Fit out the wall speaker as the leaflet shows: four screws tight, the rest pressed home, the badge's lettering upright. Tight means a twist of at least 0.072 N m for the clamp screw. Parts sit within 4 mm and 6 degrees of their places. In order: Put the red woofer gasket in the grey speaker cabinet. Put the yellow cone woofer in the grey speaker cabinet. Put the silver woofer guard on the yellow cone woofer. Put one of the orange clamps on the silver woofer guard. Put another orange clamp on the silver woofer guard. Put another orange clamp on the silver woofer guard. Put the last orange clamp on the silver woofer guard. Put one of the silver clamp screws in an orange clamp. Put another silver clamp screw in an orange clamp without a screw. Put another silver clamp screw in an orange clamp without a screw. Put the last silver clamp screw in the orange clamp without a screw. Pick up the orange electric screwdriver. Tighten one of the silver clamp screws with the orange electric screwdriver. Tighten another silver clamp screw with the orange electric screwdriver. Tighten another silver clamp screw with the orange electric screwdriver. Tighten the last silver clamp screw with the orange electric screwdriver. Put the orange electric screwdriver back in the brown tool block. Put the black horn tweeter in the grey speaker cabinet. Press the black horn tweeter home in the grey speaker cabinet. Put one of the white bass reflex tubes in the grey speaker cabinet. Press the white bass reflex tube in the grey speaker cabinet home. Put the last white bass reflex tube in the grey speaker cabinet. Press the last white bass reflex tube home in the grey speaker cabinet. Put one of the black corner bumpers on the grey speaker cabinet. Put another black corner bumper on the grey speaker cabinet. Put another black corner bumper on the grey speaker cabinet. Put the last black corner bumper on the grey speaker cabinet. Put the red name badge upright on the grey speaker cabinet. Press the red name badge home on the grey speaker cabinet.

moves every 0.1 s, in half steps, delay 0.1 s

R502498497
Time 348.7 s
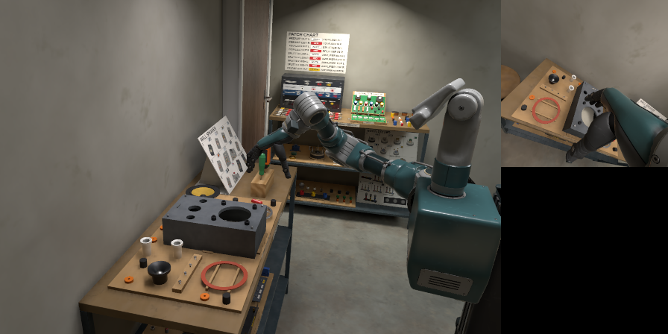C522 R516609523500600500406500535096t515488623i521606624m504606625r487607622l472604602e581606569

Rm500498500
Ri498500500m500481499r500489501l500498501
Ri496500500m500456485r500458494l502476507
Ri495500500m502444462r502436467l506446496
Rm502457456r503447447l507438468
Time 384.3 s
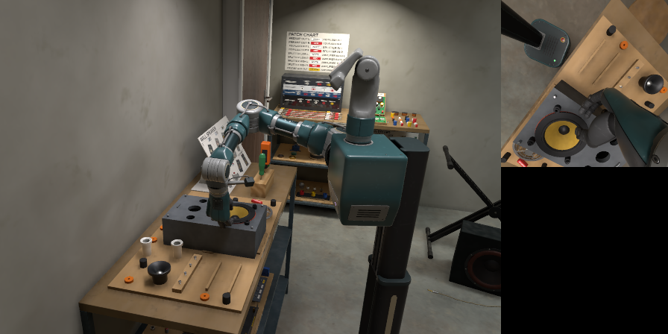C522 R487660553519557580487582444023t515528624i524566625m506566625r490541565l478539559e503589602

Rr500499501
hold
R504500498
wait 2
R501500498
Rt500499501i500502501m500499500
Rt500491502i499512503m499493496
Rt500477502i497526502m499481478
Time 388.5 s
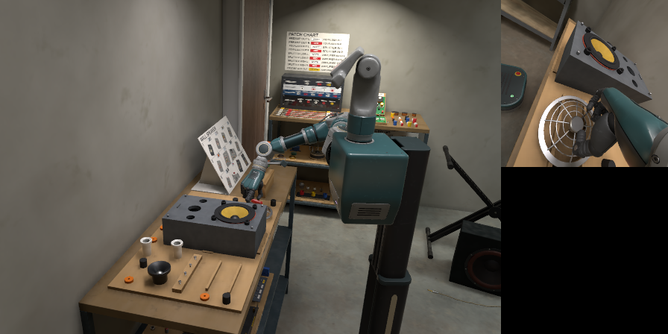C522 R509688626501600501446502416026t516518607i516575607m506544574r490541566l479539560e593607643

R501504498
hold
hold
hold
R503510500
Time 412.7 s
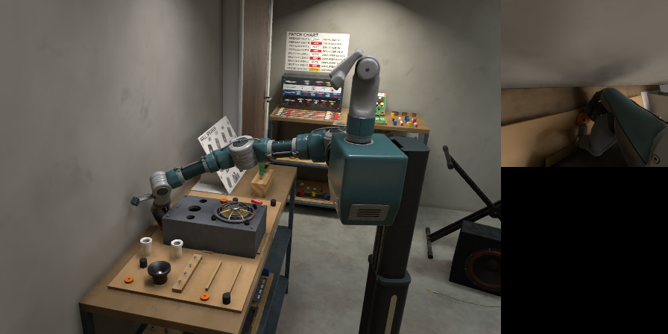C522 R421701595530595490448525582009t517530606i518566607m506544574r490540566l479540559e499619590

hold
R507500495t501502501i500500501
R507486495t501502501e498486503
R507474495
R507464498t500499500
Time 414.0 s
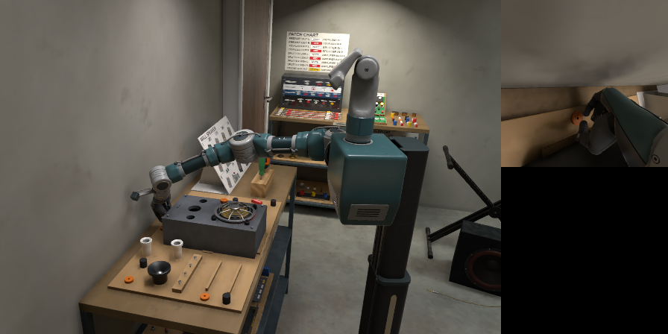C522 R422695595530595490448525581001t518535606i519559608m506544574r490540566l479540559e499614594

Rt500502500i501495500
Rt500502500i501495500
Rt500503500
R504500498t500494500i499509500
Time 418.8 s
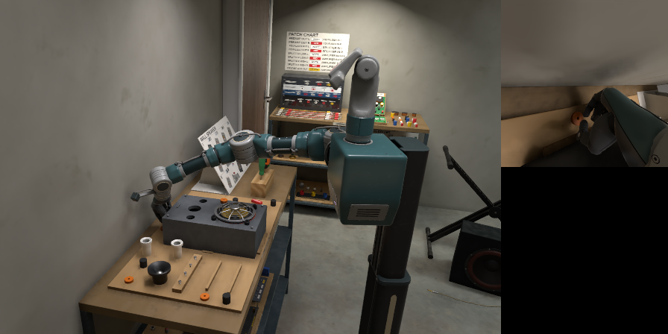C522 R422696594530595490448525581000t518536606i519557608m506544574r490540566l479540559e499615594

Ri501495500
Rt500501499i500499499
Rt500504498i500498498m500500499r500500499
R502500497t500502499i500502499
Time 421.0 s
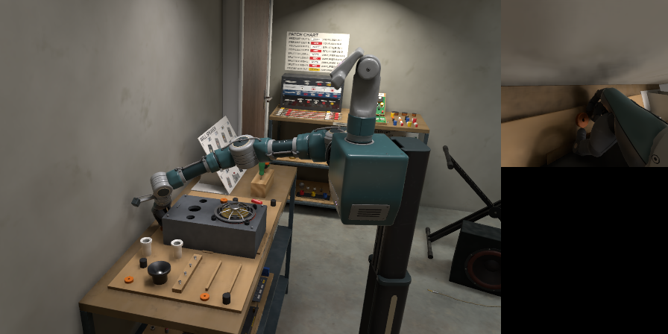C522 R422701595529595491448524582020t517522606i517570606m506544574r490540566l479540559e499618591

Ri500497502
Rt500502500i500497502
Rt501502500i500497502
Rt501503500i500497501
Rt500503500i500496501
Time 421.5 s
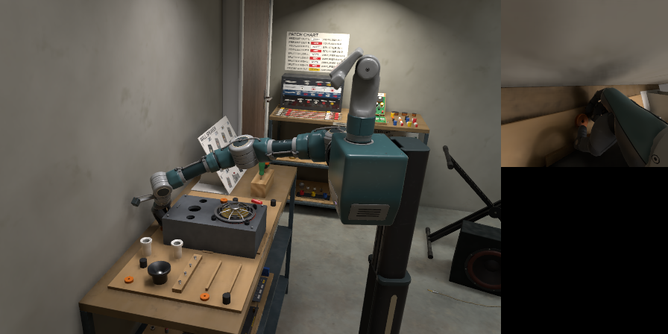C522 R422701595529595491448524582014t517527606i517568607m506544574r490540566l479540559e499618591

Rt500503500
Rt500503500
Ri500496501
Rt501502500
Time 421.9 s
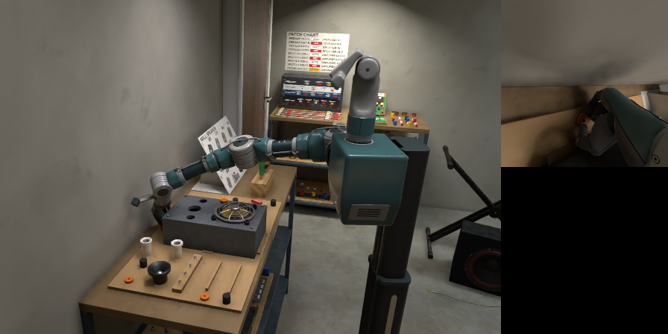C522 R422701594529595490448524582010t516530606i517566607m506544574r490540566l479540559e499618591

Rt501502501i500496501
Rt501502501i500496501
Rt501503501i500501501
hold
Rt501503500
R508508493
R507494495t501503501
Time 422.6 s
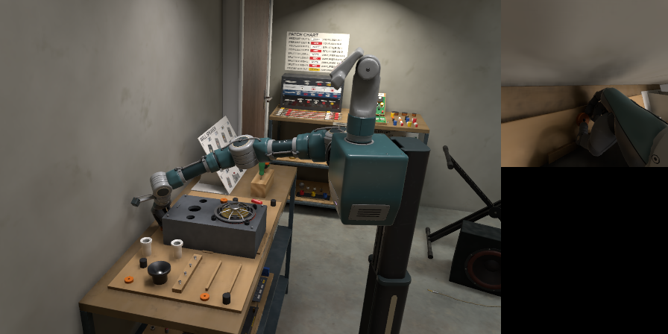C522 R422701594529595490448525582007t517532606i517566607m507544574r490540566l479540559e499618590

R505482497
R505472497
R506468499t500501500e501476508
Rt500498499i500498499e499486502
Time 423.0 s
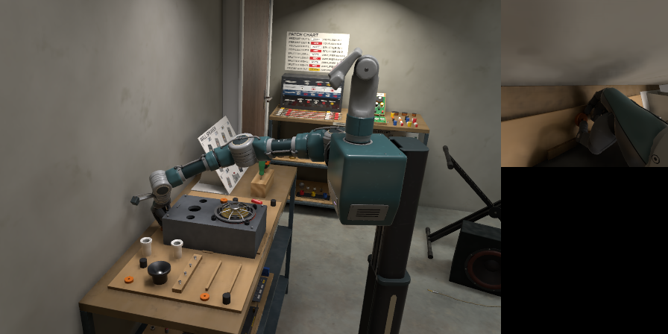C522 R422698593530595490448525581004t517535607i518566608m507544574r490540566l479540559e499617592

Rt500496500i500499500
Rt500501500i500495500
hold
Ri501495500
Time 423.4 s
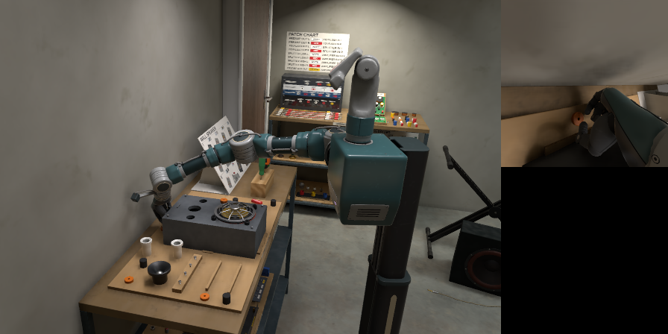C522 R422696594530595490448525581006t517533606i518564608m507544574r490540566l479540559e499614593

Rt500502500i501495500
Ri501495500
Rt500498500i500495500
Rt500496500i500495500
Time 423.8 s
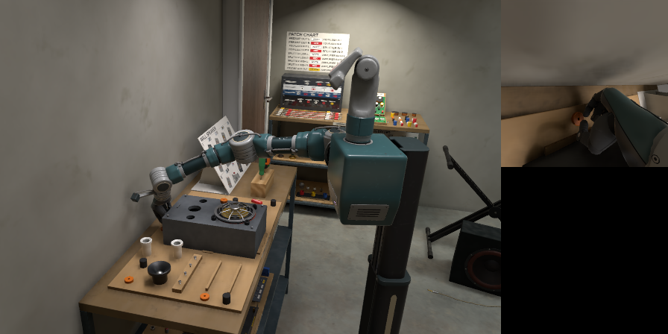C522 R422696594530595490448525581000t517537606i519557608m507544574r490540566l479540559e499614594

Rt500496500i500495500
Rt500499500i500501500
R502500497t500496501i499509500
R502502497t499490501i498517500
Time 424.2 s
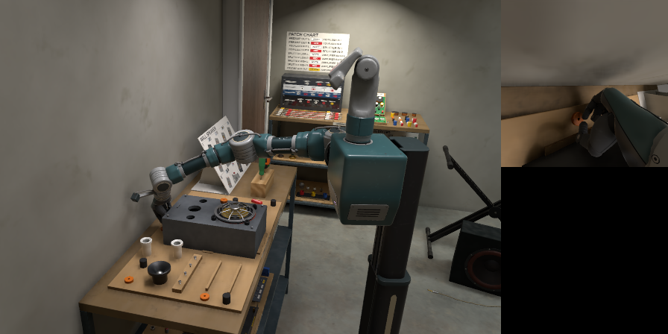C522 R422696594530595490448525581000t517533606i519553608m507544574r490540566l479540559e499614594

Rt499489499i498517499
R504500498t499490499i498513499
hold
hold
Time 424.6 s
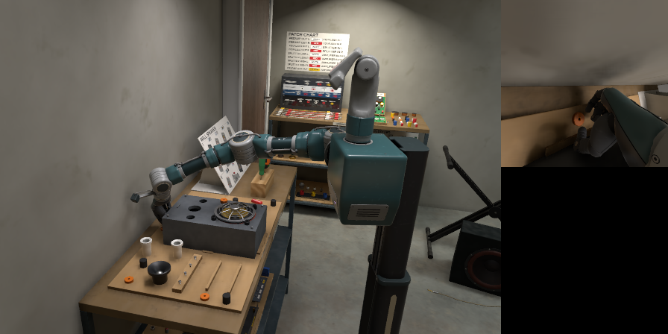C522 R422697594530595490448525581020t516523606i517571608m507544574r490540566l479540559e499615593

hold
hold
R505482497
R505462497
R503430500
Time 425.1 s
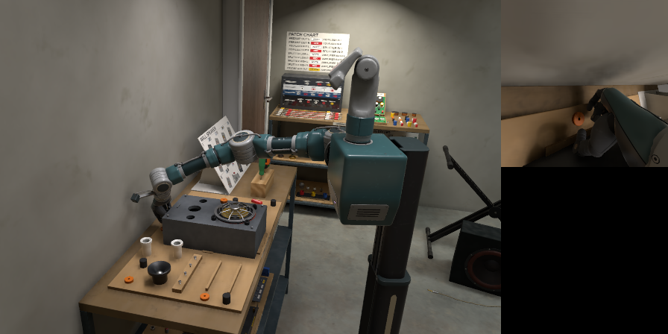C522 R423696594531595490448526581024t516520606i516574607m507544574r490540566l479540559e499614594

R503408500
R503388500e504444521
R502382497e503438515
R501380496
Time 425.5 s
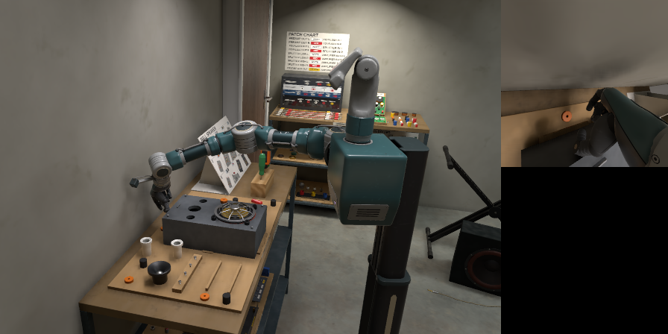C522 R423676594530595490448525581024t516520606i516574607m507544574r490540566l479540559e501602600

R501384496
R502394497
R506410499
R506436499
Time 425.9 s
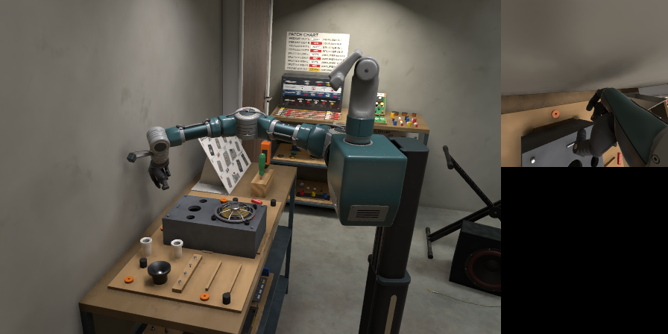C522 R422656594530595490448525581024t516520606i516574607m507544574r490540566l479540559e502594601

R504460498
R502482497
hold
hold
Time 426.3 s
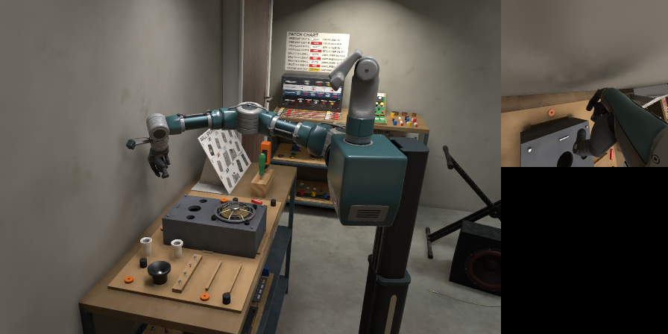C522 R423647594530595490448525581024t516520606i516574607m507544574r490540566l479540559e502590601

hold
R518498494500498503500e510492516
R537496489502496507500
R568490485504492511500
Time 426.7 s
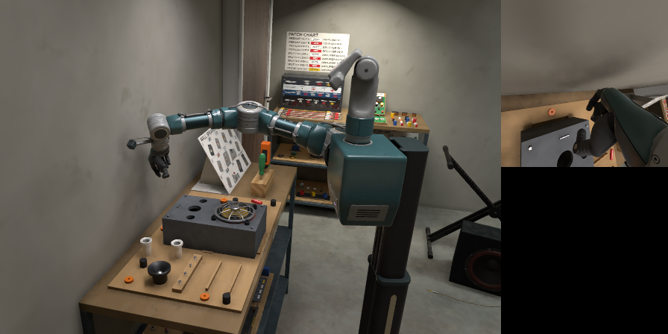C522 R424647593529595490447525581024t516520606i516574607m507544574r490540566l479540559e503589602

R592486481505490517500
R611482476505488519500
R619482472504486521500e577488576
R622482469504484521500
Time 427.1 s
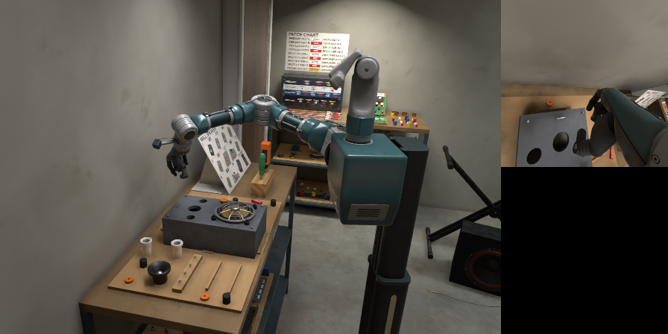C522 R442645590518598496439515578024t516520606i516574607m507544574r490540566l479540559e515587618

R618482466504484521500
R606482469504486518500
R588486475502488514500
R563492481500492510500
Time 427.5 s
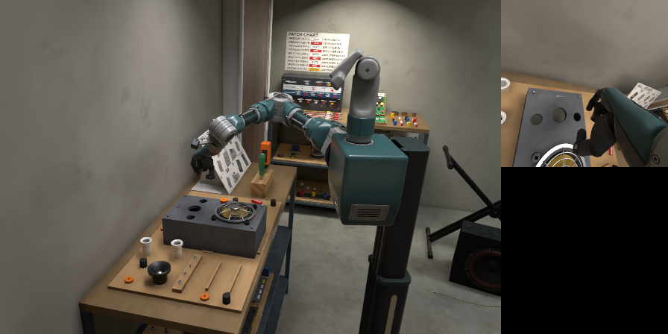C522 R464641584504600500430503571024t516520606i516574607m507544574r490540566l479540559e530586630

R541496489501496506500
R521498493500498503500
hold
hold
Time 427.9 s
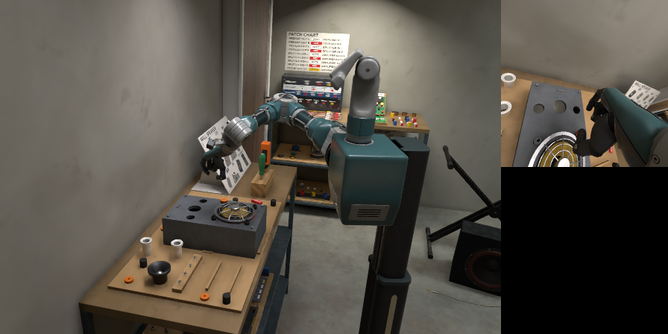C522 R471641582499600500427499569024t516520606i516574607m507544574r490540566l479540559e535588634

hold
B499498502
B497489509
B494478518
B493468526
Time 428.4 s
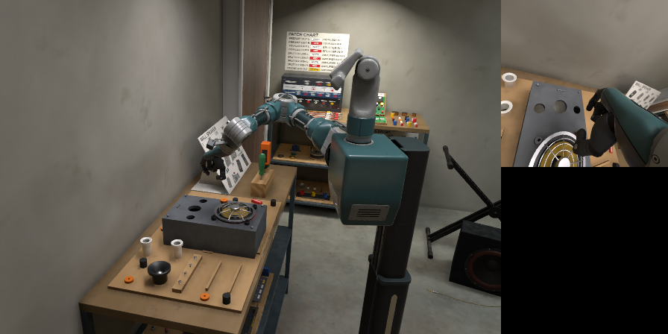C522 R470641582500600500427500568024t516520606i516574607m507544574r490540566l479540559e535588634

R503500505 B492467527
B494473522
B496485512
hold
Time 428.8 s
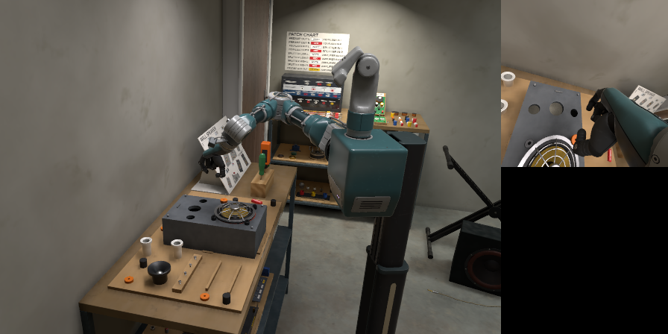C522 R469641587500600499422500563024t516520606i516574607m507544574r490540566l479540559e530588643

hold
hold
hold
hold
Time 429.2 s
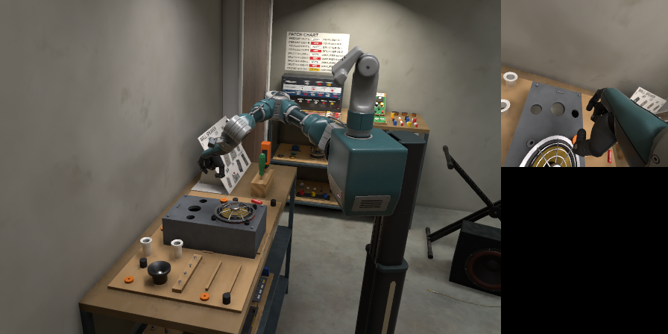C522 R469641585500600500422500562024t516520606i516574607m507544574r490540566l479540559e529587643

hold
hold
hold
hold
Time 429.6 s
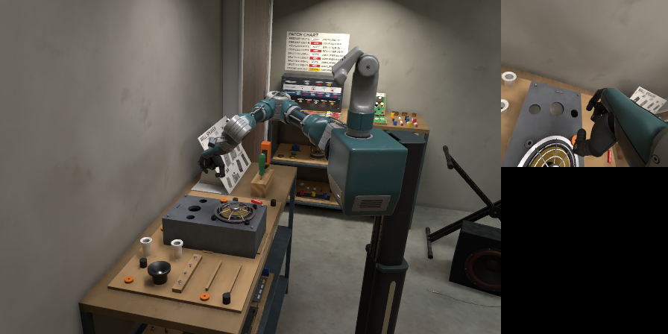C522 R469641586500600500422500563024t516520606i516574607m507544574r490540566l479540559e529588643

hold
R503488500500494500500
R501474498500486500500
R497454498500474500500
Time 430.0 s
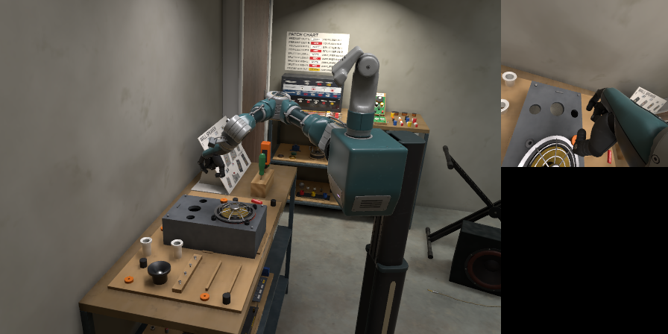C522 R469640586500600500421500562024t516520606i516574607m507544574r490540566l479540559e530588643

R491442498503462500500
R482442501503454500500
R473452502500452500500
R463468504500450500500
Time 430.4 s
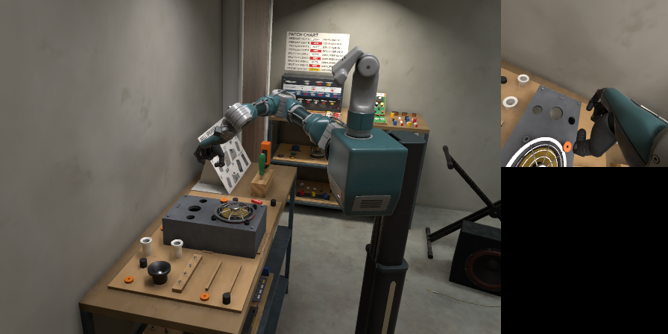C522 R467630587500600501409500541024t516520606i516574607m507544574r490540566l479540559e534586646

R455484505502450501500
R444504507502450501500
R434520509502450501500e499510502
R426536513502448501500e489506494
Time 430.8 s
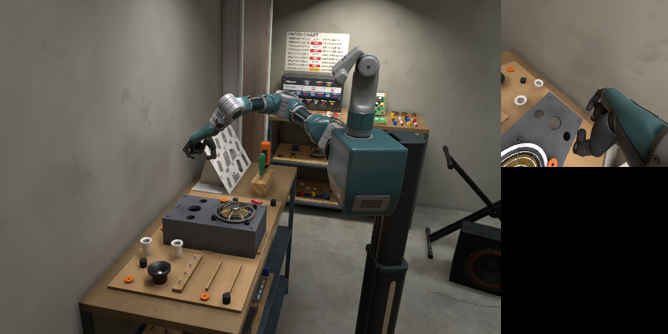C522 R458626588500600502400500508024t516520606i516574607m507544574r490540566l479540559e537588648

R420546514502450501500
R417552511502450501500
R419554510502450501500
R425558507500450503500
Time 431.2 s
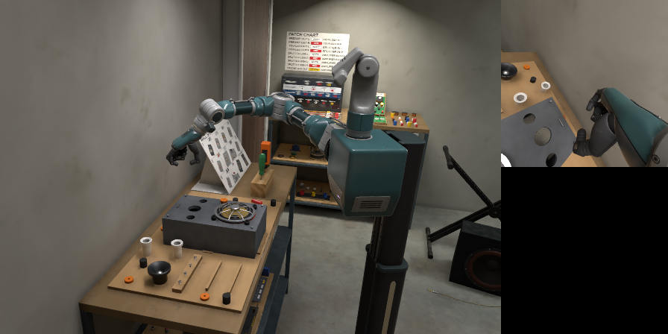C522 R442635591500600503404501473024t516520606i516574607m507544574r490540566l479540559e532590645

R433564504500450503500
R445570502500448503500
R455574502502448501500
R466576504502450501500
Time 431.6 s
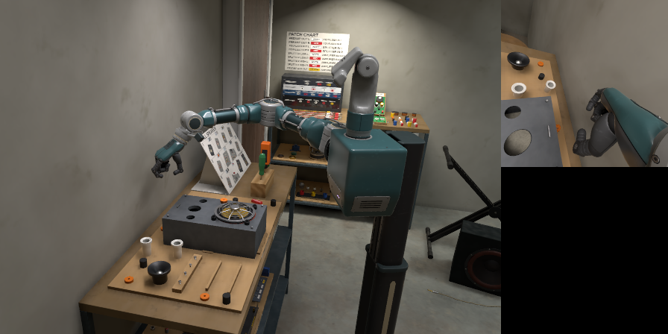C522 R427647593498600503419500441024t516520606i516574607m507544574r490540566l479540559e522595639

R478578503500452503500
R489572501500458503500e467544464
R496562502500464503500e475536467
R500544500500474503500
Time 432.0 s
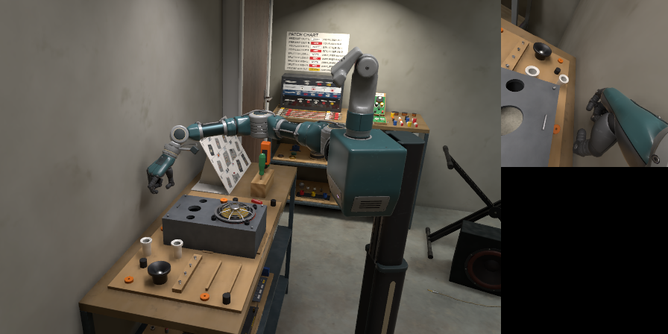C522 R421663594497600502442500418024t516520606i516574607m507544574r490540566l479540559e514605631

R502530497502484501500
hold
R504502498
hold
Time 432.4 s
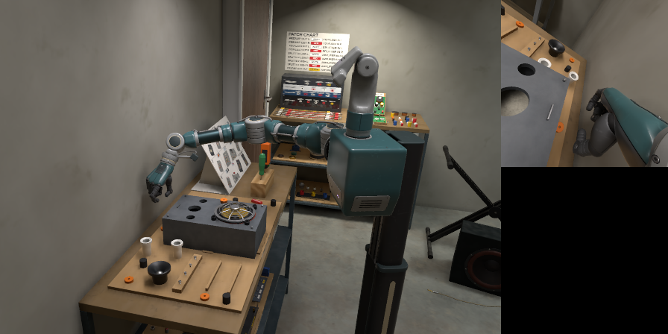C522 R421670594496600502453500412024t516520606i516574607m507544574r490540566l479540559e511608628

hold
R502498497
hold
hold
R502498497
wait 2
R502498497
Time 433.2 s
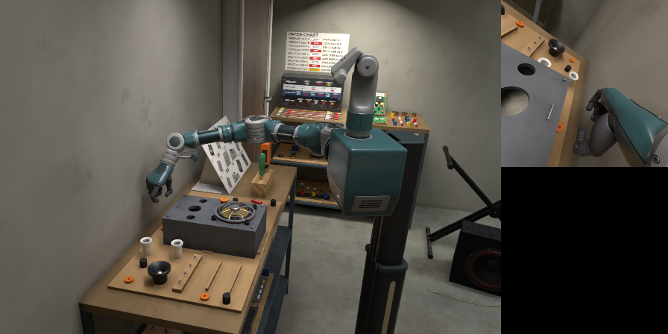C522 R421670594496600502453500412024t516520606i516574607m507544574r490540566l479540559e511608628

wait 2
R502510497
R501524496
R501544496
R502552497
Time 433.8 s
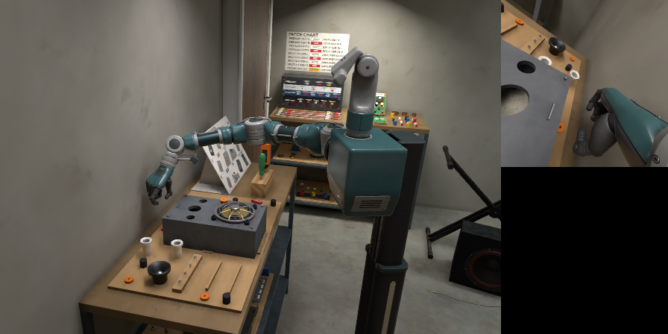C522 R420673593496600502453500412024t516520606i516574607m507544574r490540566l479540559e511610627

R504546498
R504530498
R504512495
hold
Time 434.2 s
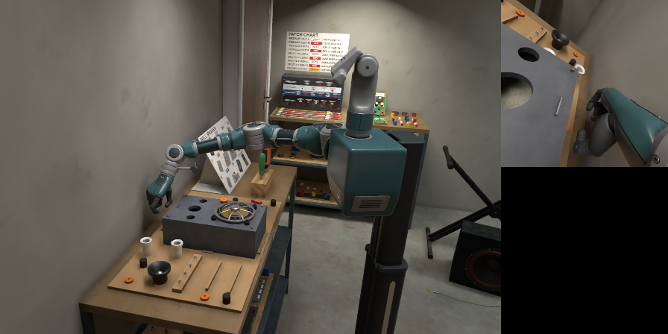C522 R420682593496600502453500412024t516520606i516574607m507544574r490540566l479540559e510614625

R504498498
hold
hold
hold
R501510498
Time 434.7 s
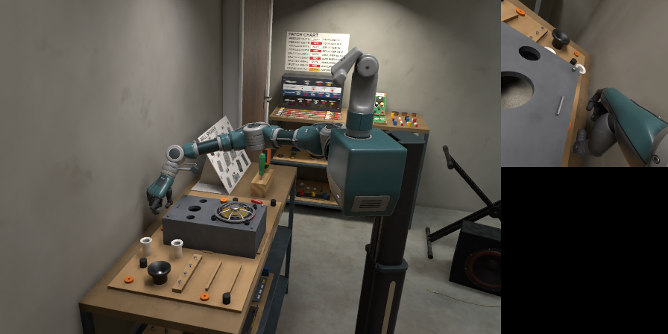C522 R421682593496600502453500412024t516520606i516574607m507544574r490540566l479540559e510615625

R503524500
R503538500
R506544499e491520483
R504546498
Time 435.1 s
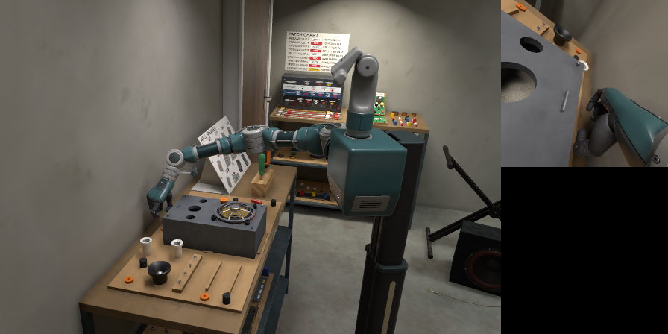C522 R420687594496600502453500412024t516520606i516574607m507544574r490540566l479540559e510617624

R504546495
R504546495
R504544498
R503536500
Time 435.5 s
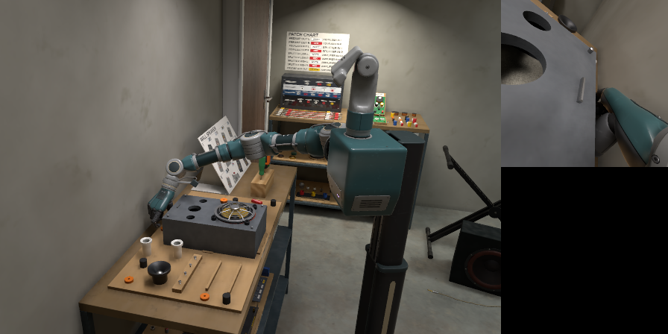C522 R421697593496600502453500412024t516520606i516574607m507544574r490540566l479540559e509621621

R504526498
R502512497
hold
hold
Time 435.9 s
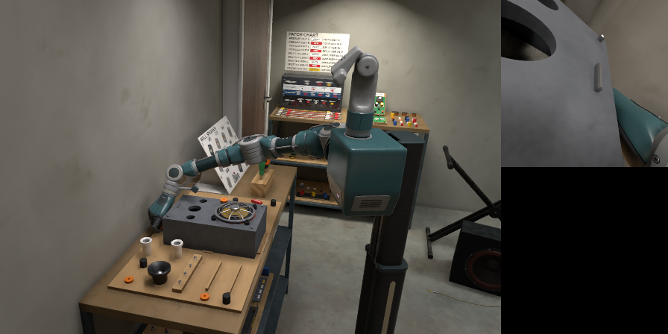C522 R421702594496600502453500412024t516520606i516574607m507544574r490540566l479540559e508625618

Rt500502500i500497500
Rt501504500i501495500
hold
Rt501504500i501495500
Ri500495500
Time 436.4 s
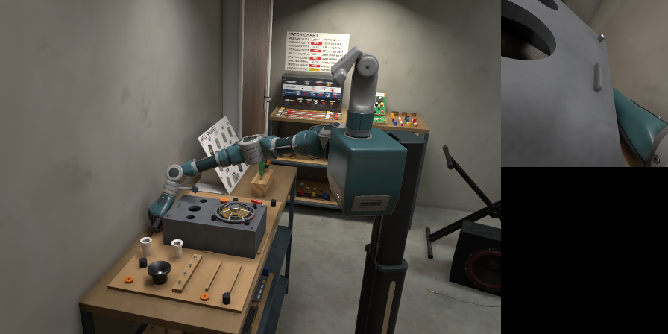C522 R421702594496600502453500412018t517523606i517570607m507544574r490540566l479540559e508625618

Ri500495500
Rt500502500i500495500
Rt500503500i501495500
Rt499500500i500499500
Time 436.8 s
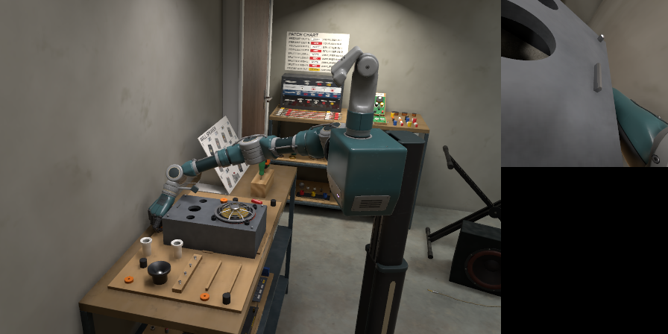C522 R421702593496600502453500412013t517526606i518565608m507544574r490540566l479540559e508625618

Rt500503499i501497498m500500498r500501498l500500499
Rt501506497i501494496m500500497r500500497l500500497
Rm500500497
Rt501508497i501492497m500500497r500500497
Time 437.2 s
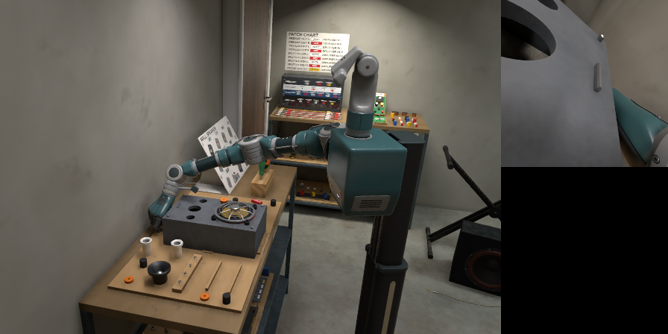C522 R421702594496600502453500412012t518527606i518564607m507544572r490540564l479540557e508625618

Rt500507498m500500497r500500497l501501498
R504496498m500500497l501501498
R504484498m500500497r500500497l501501498
R504468498m500500497l500500498
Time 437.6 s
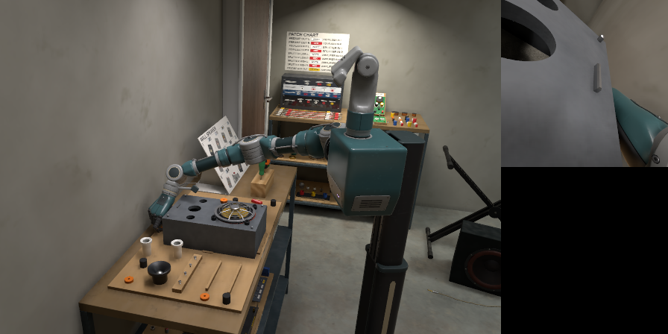C522 R421702594496600502453500412011t517528607i518564608m507544568r490540561l479541555e508625618

R503446500
R501436498m500500497r500501497l500500498
R502444497e500472513
R504462495e498478506
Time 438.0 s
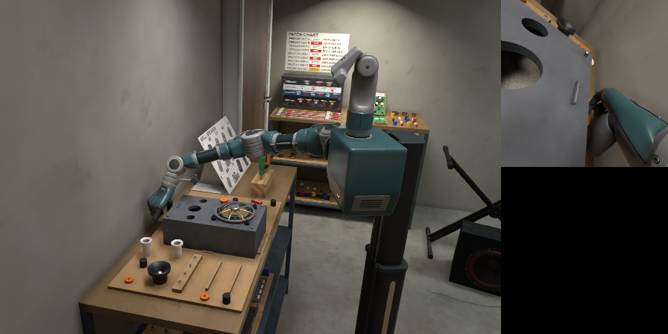C522 R420692594495600502453500412011t517528607i518564608m507544565r490540558l479541553e509621622

R505480497m500501498r500501499l500501499
hold
hold
Rr499501499
